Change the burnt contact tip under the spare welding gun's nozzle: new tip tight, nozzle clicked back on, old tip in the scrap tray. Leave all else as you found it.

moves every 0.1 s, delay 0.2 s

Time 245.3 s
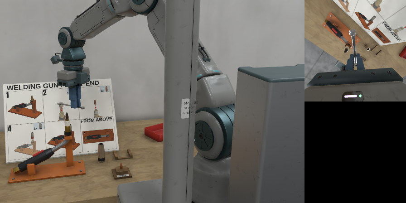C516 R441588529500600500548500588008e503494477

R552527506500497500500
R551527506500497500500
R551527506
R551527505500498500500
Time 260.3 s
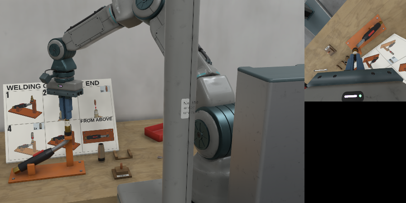C516 R429593522500600500402500519007e503501486

hold
R500500500
R500501500500500500500
R500500500
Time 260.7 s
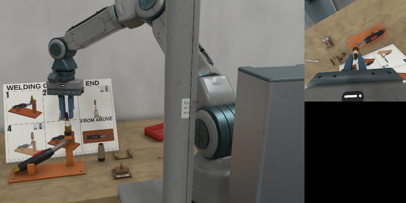C516 R429593522500600500400500507015e503502487

R500500499
hold
hold
R500500500500525500500
R500500500500550500500
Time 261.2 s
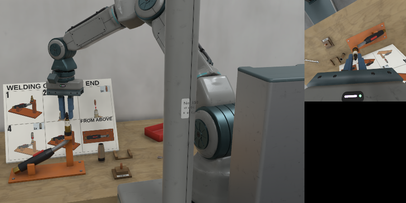C516 R429593522500600500400500509015e503502487

R500499500500562500500
R500499500500563500500
R501500501500563500500
R501500501500563500500
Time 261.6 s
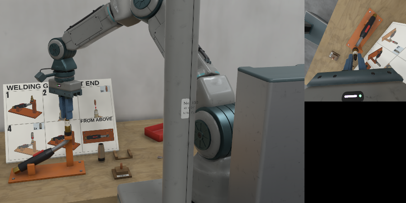C516 R429593522500600500434500575015e500499482

R501500500500563500500
R500500500500563500500
R500500500500563500500
R500500500499563500500
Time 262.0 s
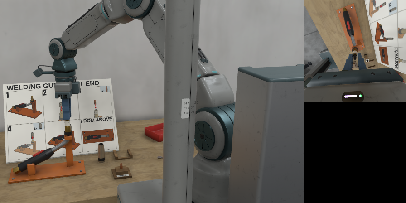C516 R429593522500600500528500596015e495497476

R501500500499563500500
R500500500500563500500
R500500499500563499500
R500500499500563500500
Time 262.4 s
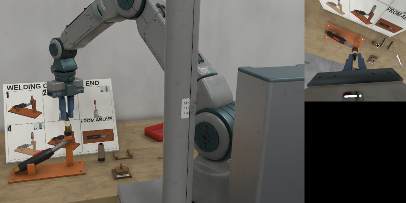C516 R429593522500600500588500548015e491496471

R500500500500563500500
R500500501500564500500
R500500500499564500500
R500500500499560500500
